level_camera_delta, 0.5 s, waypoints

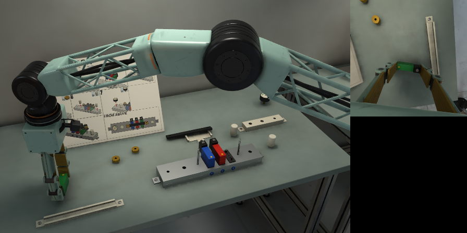R -331 783 756, 0 100 0, 3 0 -100, 81. Camera 823, 1 58 81, 100 -1 0

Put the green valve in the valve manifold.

R500492500501499499490
